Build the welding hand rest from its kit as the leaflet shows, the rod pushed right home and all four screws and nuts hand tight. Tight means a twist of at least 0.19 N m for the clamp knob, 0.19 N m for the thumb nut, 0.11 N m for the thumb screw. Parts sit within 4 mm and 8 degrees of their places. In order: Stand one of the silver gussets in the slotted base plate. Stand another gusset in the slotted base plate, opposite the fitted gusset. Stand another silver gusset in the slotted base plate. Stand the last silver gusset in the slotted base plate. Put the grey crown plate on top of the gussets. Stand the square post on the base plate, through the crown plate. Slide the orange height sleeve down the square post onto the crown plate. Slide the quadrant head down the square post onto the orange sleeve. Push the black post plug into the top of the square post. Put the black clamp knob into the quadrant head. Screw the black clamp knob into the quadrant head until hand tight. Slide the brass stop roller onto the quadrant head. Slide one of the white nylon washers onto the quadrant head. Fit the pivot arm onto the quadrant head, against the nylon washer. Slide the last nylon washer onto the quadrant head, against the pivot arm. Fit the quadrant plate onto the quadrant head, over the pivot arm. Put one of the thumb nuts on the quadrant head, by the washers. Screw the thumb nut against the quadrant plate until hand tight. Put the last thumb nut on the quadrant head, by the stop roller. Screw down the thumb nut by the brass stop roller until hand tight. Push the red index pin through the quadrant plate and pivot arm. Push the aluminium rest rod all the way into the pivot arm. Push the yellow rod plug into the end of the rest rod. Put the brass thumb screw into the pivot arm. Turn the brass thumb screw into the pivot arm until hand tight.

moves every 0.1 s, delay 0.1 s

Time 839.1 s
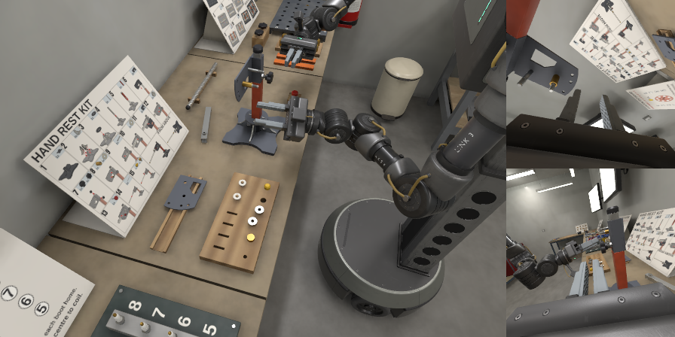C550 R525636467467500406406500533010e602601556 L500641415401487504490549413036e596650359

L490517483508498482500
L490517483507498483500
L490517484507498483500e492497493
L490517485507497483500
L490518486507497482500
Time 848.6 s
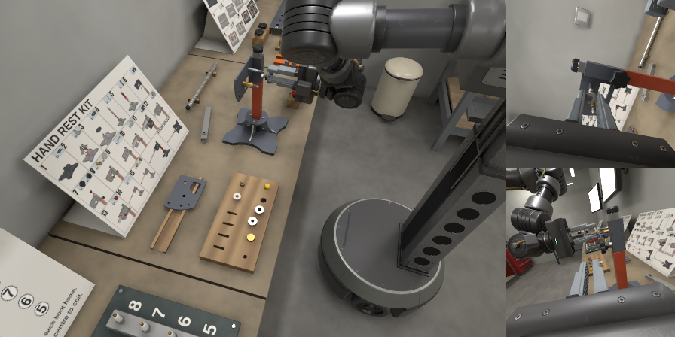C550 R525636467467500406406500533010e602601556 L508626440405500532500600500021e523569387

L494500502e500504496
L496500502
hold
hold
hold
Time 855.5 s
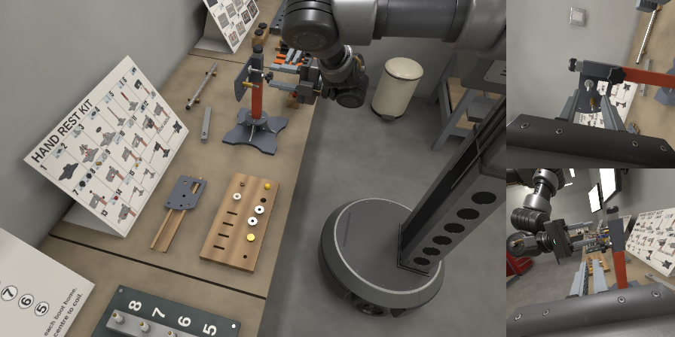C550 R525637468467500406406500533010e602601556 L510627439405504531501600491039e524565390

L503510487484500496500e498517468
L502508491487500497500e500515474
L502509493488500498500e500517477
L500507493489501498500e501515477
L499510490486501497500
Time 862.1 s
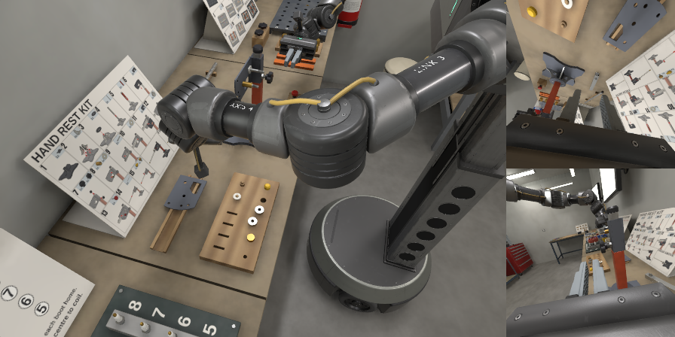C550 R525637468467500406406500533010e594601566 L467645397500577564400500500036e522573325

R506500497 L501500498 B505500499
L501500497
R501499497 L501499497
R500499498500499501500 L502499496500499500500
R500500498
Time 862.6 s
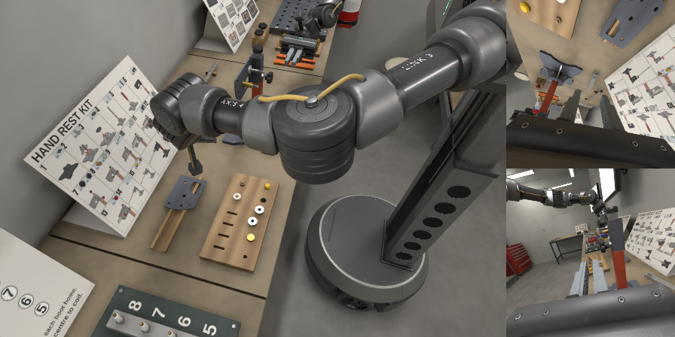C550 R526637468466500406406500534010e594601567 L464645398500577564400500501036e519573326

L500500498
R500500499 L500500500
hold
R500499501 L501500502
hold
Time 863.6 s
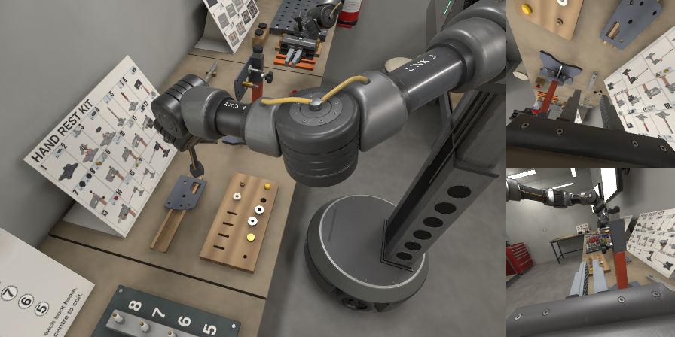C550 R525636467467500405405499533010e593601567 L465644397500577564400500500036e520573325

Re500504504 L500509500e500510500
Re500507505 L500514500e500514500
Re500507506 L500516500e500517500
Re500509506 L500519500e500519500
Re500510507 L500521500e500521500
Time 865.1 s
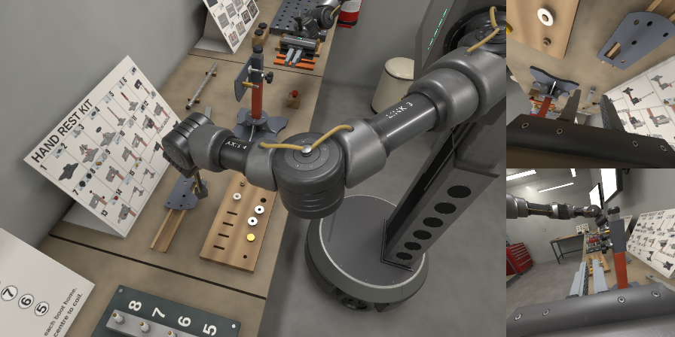C550 R525636467467500405405499533010e593611572 L465664397500577564400500500036e520593325

hold
hold
L498507517500500500505
L495514533
L493518546
L492517547500500500497
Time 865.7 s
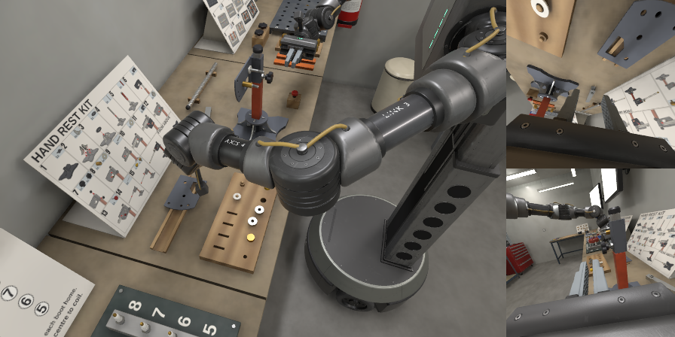C550 R526636467467500405405499533010e593611572 L464667402500576565400500500041e518595329

L493516547
L493516544500500500500
L495516537
L497514532
L498512528
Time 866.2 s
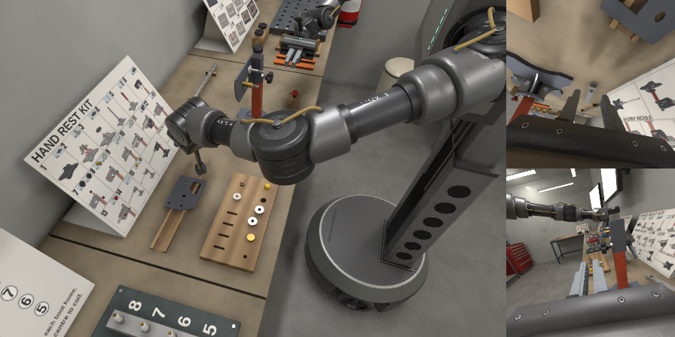C550 R525636467467500405405499533010e593611572 L461675424501576564400500500038e511600348

L498510527
L498510526
L498511527
L498511528
L498510526
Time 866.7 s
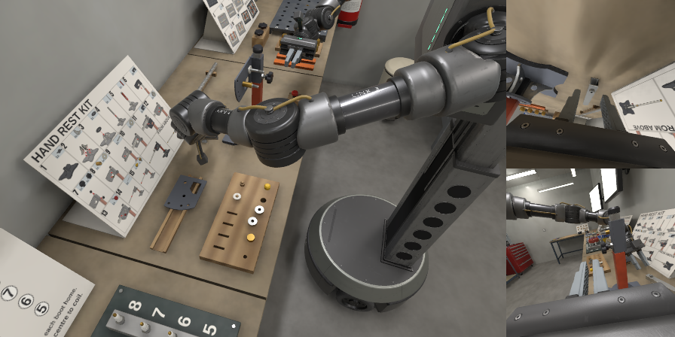C550 R525636467467500405405499533010e593611572 L459681437500576565400500500038e509604361

L499506517
hold
hold
L500500499
hold
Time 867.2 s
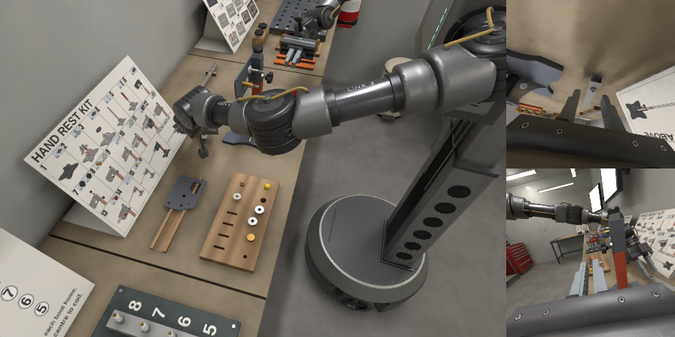C550 R525636467467500405405499533010e593611572 L459683444500576564400500500038e509606368

L499504502500500500496
L499509505
L499513508499500500500
L498515510
L498513510
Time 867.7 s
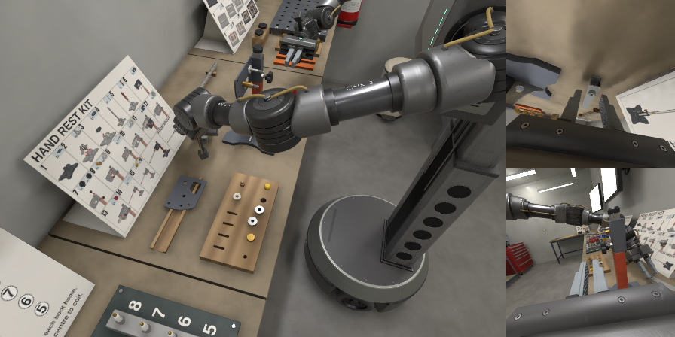C550 R525636467467500405405499533010e593611572 L459686446500577564400500500034e509607372

L499511508
L499506505
hold
hold
L500500500
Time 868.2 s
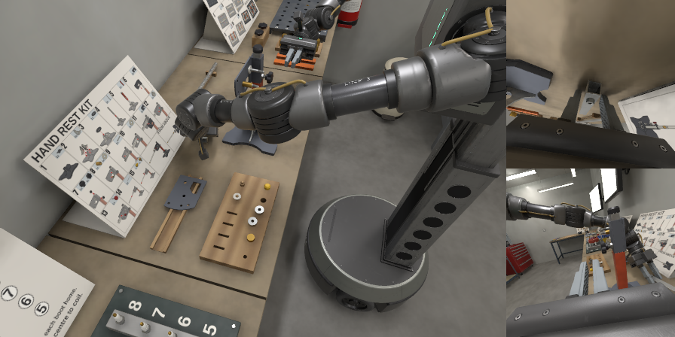C550 R525636467467500405405499533010e593611572 L458691449500577564400500500034e510609379

hold
hold
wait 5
L501500500500500500493
L501500500500500500466
hold
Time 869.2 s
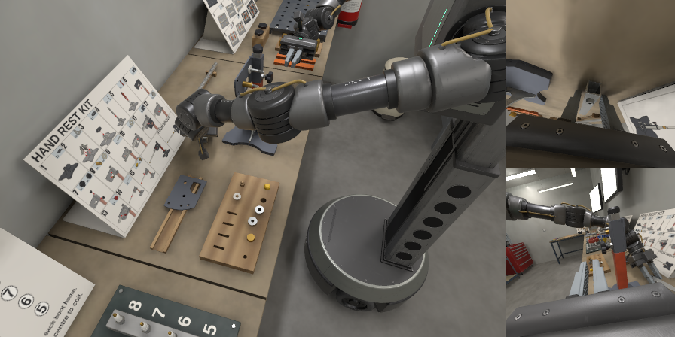C550 R525636467467500405405499533010e593611572 L458691449500577564400500500034e510609380

hold
hold
hold
hold
L500495498
L500490497
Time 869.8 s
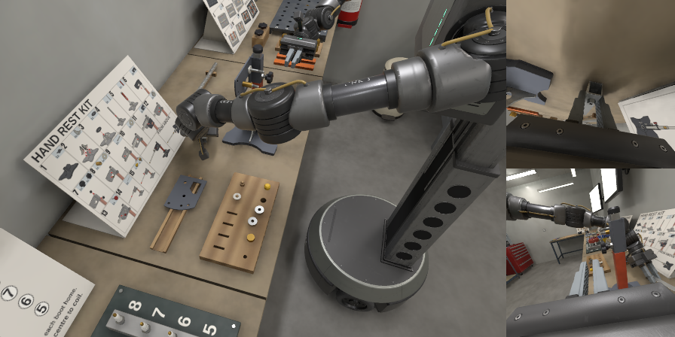C550 R525636467467500405405499533010e593611572 L458691449500577564400500500020e510609379

L499486497
L500486498
L500490499
hold
hold
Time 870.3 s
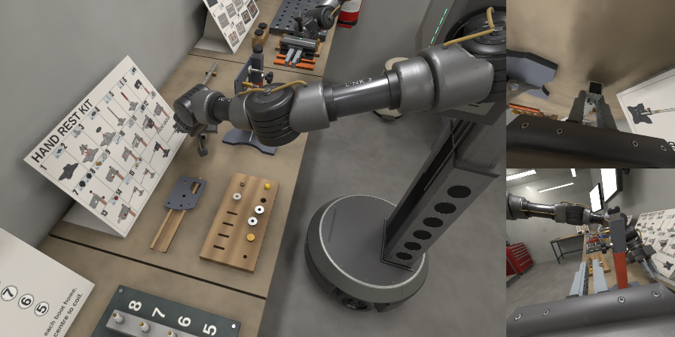C550 R525636467467500405405499533010e593611572 L458686448500577564400500500019e509606375

hold
hold
L505492486500503500500
L509485473500505500500
L510480463500507500500
L510481462500508500500
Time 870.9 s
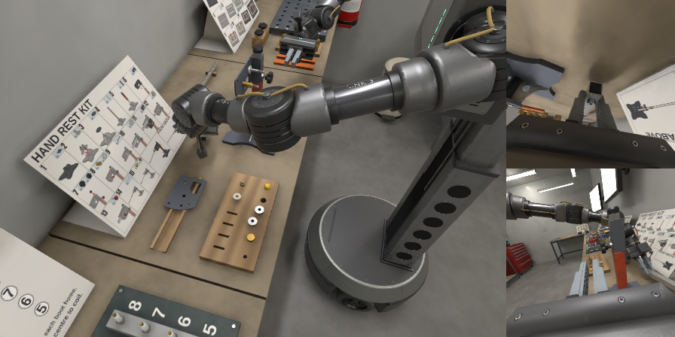C550 R525636467467500405405499533010e593611572 L460682442502578563400500504019e509605369

L510481463499508500500
L510481464498507500500
L509481465499507500500
L511482464499507500500
L519478469499507499500
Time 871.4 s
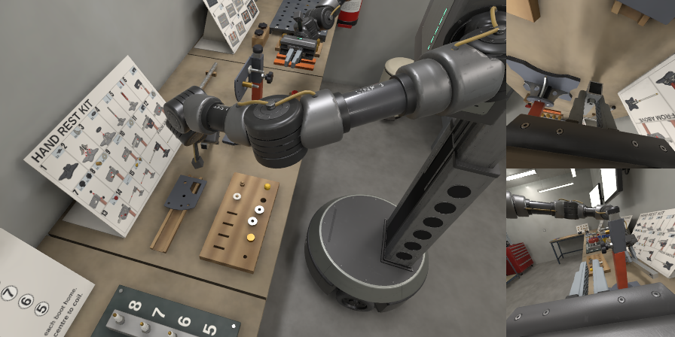C550 R525636467467500405405499533010e593611572 L464674424510579561401499516019e509597353

L529474475499507499500
L534471481499507500500
L535470482499507500500
L534470482500507500500
L533471482500506499500
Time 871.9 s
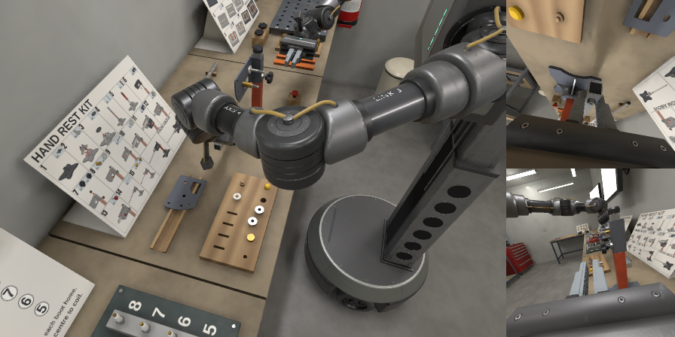C550 R525636467468500405405499532010e593611572 L478661413516580557404500528019e513589336

L533472486500504499500
L534471491
L534470496500501500500
L533469498
L525466502
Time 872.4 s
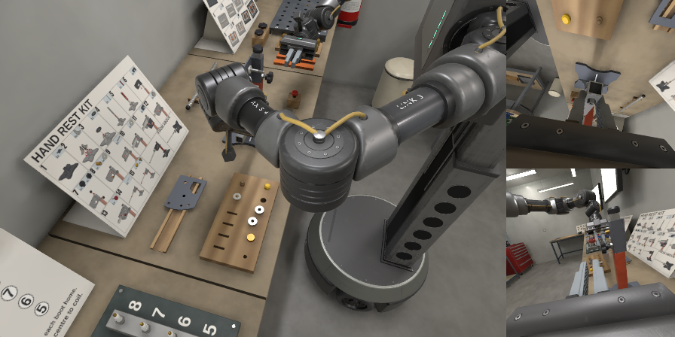C550 R525636467468500405405499532010e593611572 L495647408519581556405500532019e520583322

L516462506
L511460509
L509461510
L506470509
L502481507
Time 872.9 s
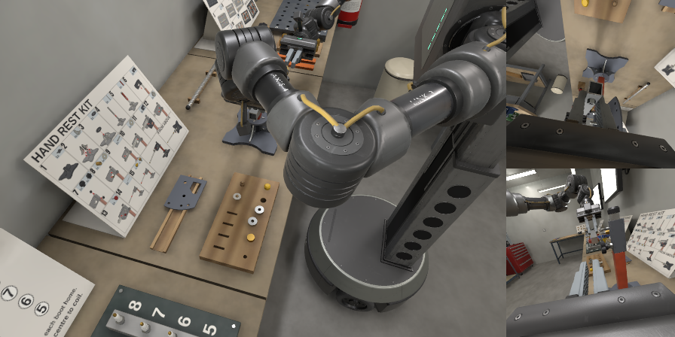C550 R525636467467500405405499533010e593611572 L502629411519581556405500532019e522576319

L499489506
L497492506
L498494504
L500497502
hold
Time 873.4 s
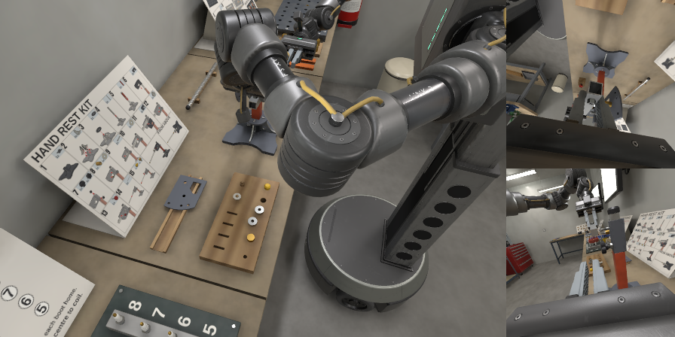C550 R525636467467500405405499533010e593611572 L501625413519581556405500532019e521573321

hold
hold
L498500500
L496499501
L496499502
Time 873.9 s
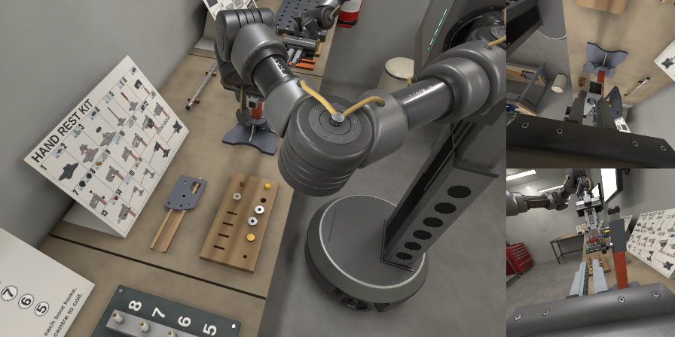C550 R525636467467500405405499533010e593611572 L501625413519581556405500532019e521573321

L496499503
hold
L499499501
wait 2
L500499501
L500498501
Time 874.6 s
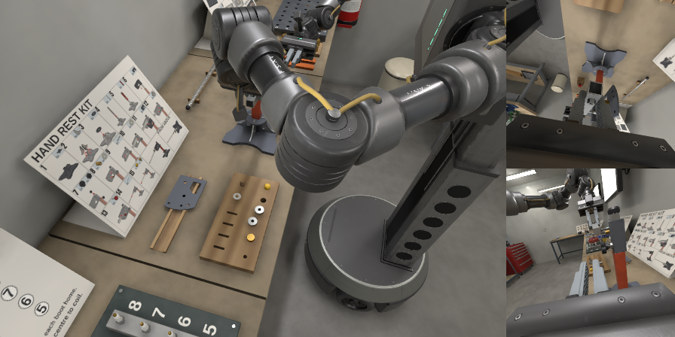C550 R525636467467500405405499533010e593611572 L500625414519581556405500532019e520573323

hold
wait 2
L499499500
hold
L498500501
L498500501
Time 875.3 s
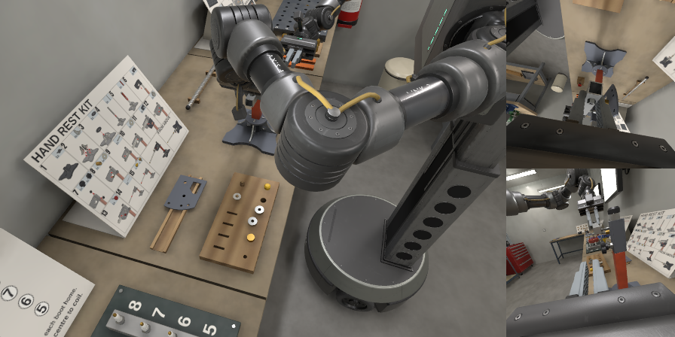C550 R525636467467500405405499533010e593611572 L499624414519581556405500532019e519573323

L498500501
L498500501
L498500501
L498500501
hold
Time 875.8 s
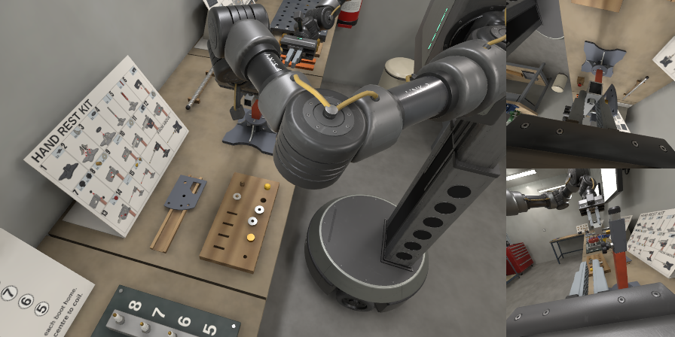C550 R525636467467500405405499533010e593611572 L499624415520580556406500533019e519573324

hold
L498500501
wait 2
L500500500
L501500500
L503500499
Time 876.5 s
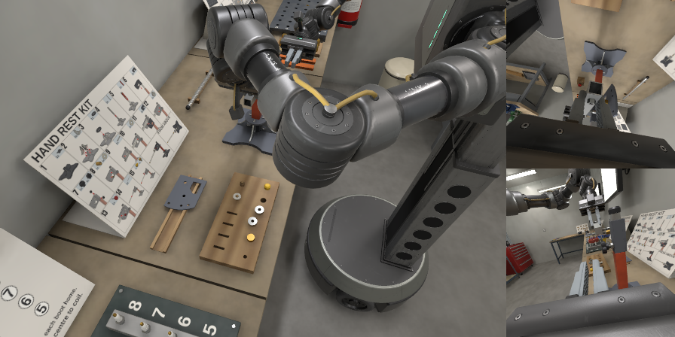C550 R525636467467500405405499533010e593611572 L498624415520581556406500533019e519573324

L503500499
L503499499
hold
hold
hold
L500500499
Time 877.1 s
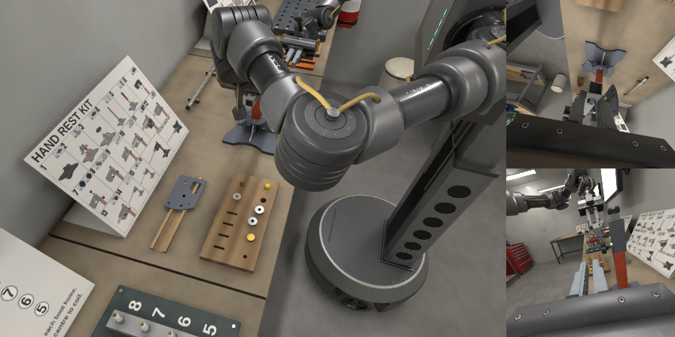C550 R525636467467500405405499533010e593611572 L499624414519581556405500532019e519573323

L500500498
L500500498
hold
hold
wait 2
L499499501
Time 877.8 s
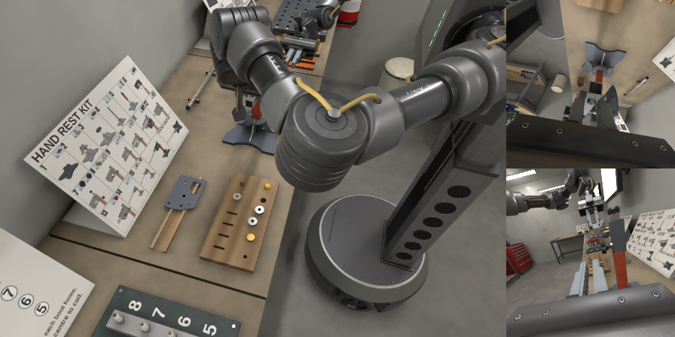C550 R525636467467500405405499533010e593611572 L499625414519581556405500532019e520573323

L498499501
L497500501
hold
L498500501
hold
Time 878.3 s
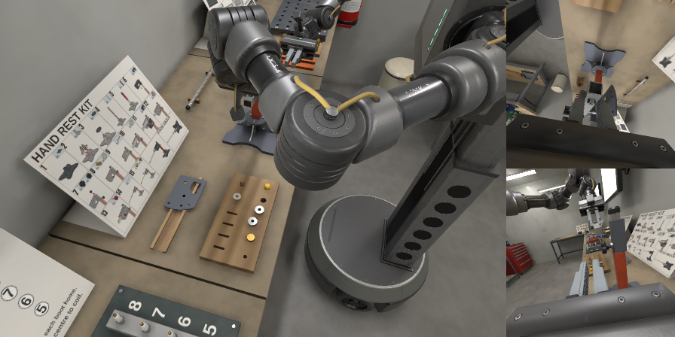C550 R525636467467500405405499533010e593611572 L498625414520581556405500533019e519573323

L498500500
hold
L499499500
hold
hold
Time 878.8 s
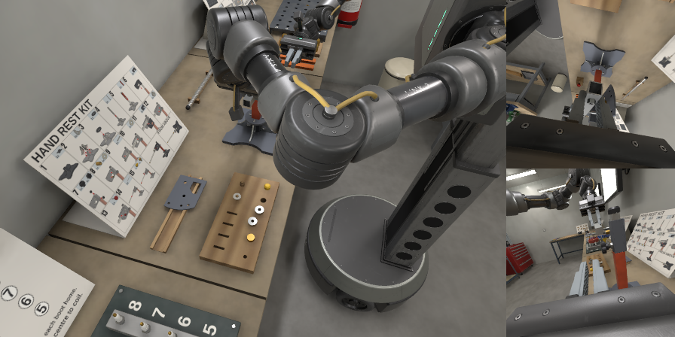C550 R525636467467500405405499533010e593611572 L498625415519581556405500533019e519573324

hold
L499500500
L497499501
L496500501
L496500502
L496500501
L496499501
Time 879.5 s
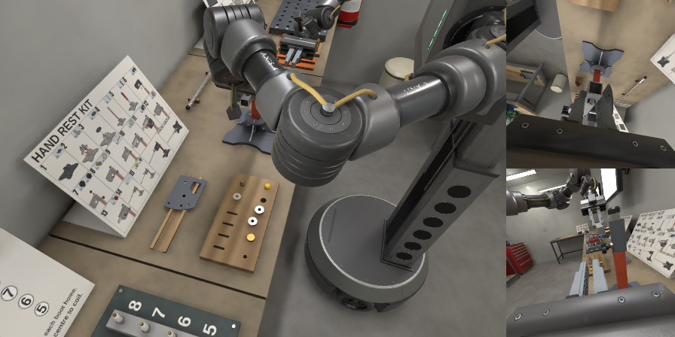C550 R525636467467500405405499533010e593611572 L496625415519581556405500532019e518573325

L496499501
L496499501
L496500501
L495500502
hold
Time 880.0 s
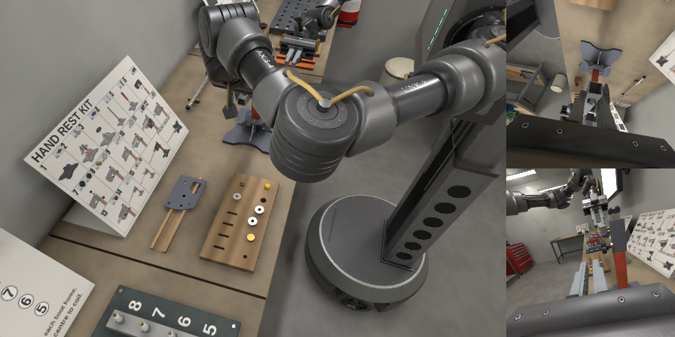C550 R525636467467500405405499533010e593611572 L495625416520580556406500533019e517573326

hold
hold
hold
L499499500
L496499501
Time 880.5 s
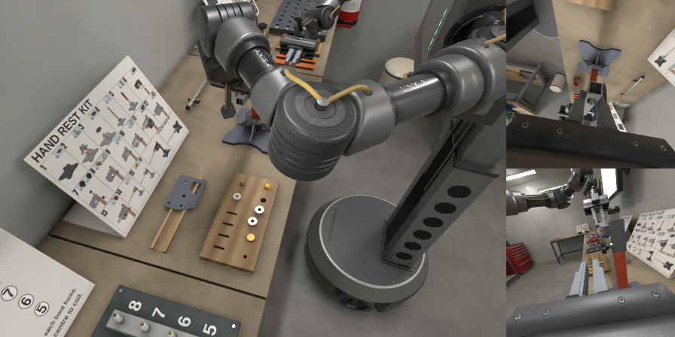C550 R525636467467500405405499533010e593611572 L494625416519581556405500532019e517573327

L495499502
L494499502
L495499501
L495499501
L495499501
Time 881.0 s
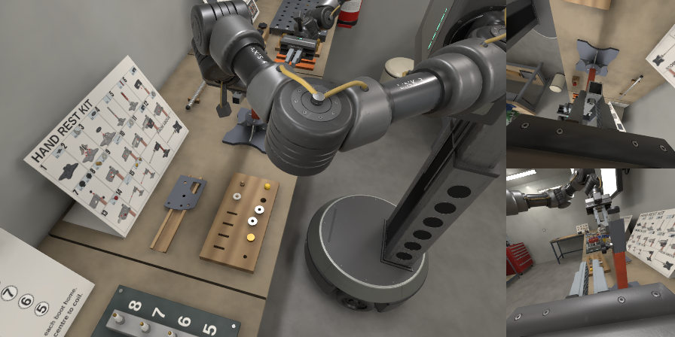C550 R525636467467500405405499533010e593611572 L491625417520581556405500533019e516572329

L495499501
hold
hold
hold
L499500500501500500500
L499501500502500499500
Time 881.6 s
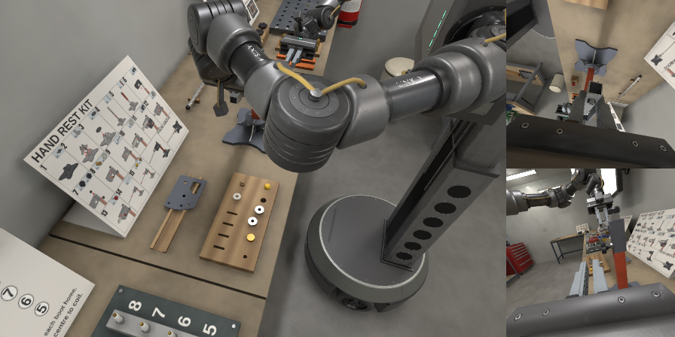C550 R525636467467500405405499533010e593611572 L490625417519581556405500533019e515572330

L498501500
L499501500502500499500
L499501500502499499500
L500501500503499499500
L499501500
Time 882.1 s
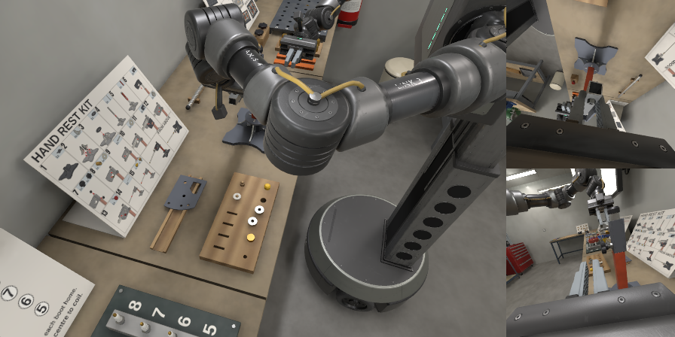C550 R525636467467500405405499533010e593611572 L489626418520579558405501532019e516573330

L499500500503500500500
hold
L500499500501500500500
hold
L500499500
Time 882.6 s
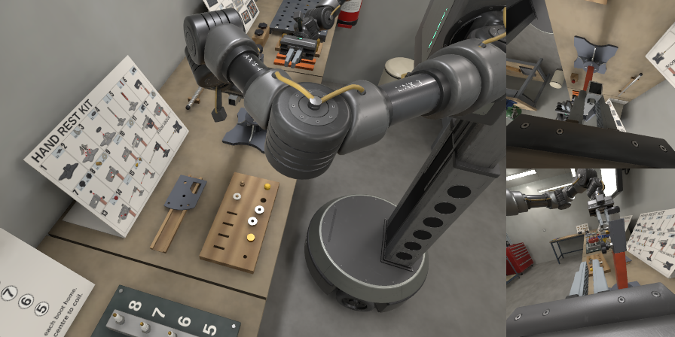C550 R525636467467500405405499533010e593611572 L489626418521578560405500532019e516574329

hold
L500499500501500500514
hold
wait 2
L499497497
L497489492
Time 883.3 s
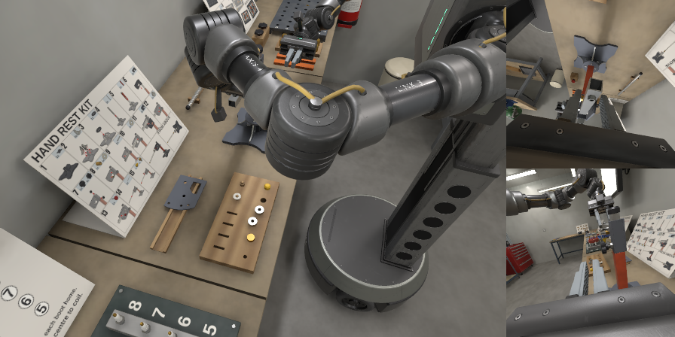C550 R525636467467500405405499533010e593611572 L489626418520577560405500532033e516574329

L495483487
L495480485
L496484488500500499505
L498491494
hold
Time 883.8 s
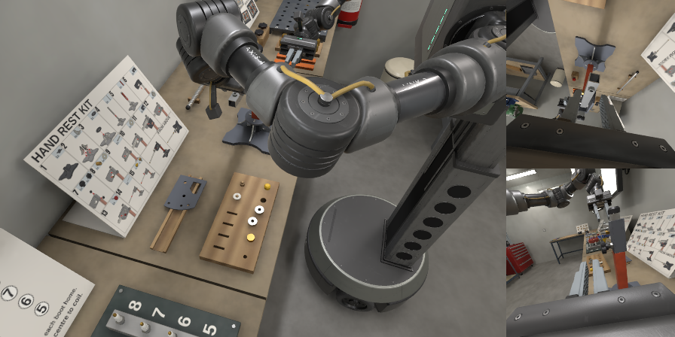C550 R525636467467500405405499533010e593611572 L487619412521577560405500532033e517570327

L500500500499500500497
hold
hold
hold
hold
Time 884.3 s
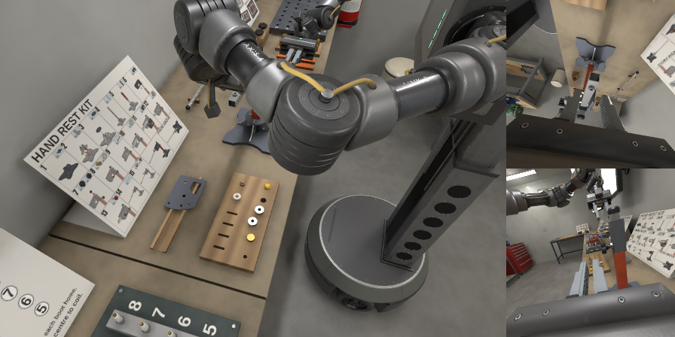C550 R525636467467500405405499533010e593611572 L487618412521577560405501532036e517570327

hold
L498502491500494500500
L496505481500489500500
L496507473500485500500
L497507472500485501500
L498507473500484501500
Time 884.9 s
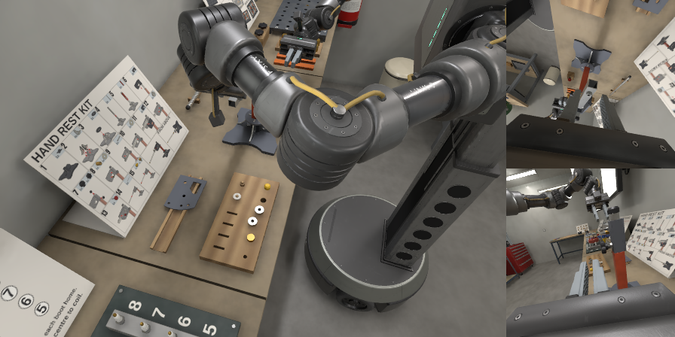C550 R525636467467500405405499533010e593611572 L485620406514577562402501521036e521572320

L498508476500484500500
L500513481499483499500
L502518485499482500500
L504522488498481500500
L504521489499481500500
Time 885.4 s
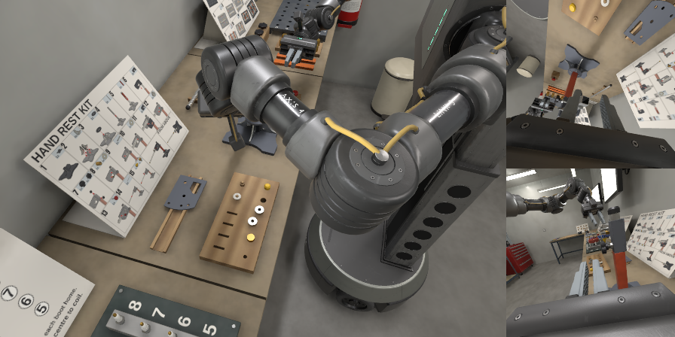C550 R525636467467500405405499533010e593611572 L485625395496578562400501493036e531576308

L504522489499481499500
L504522489499481499500
L504522488498481499500
L504522488498481500500
L503522487498481500500
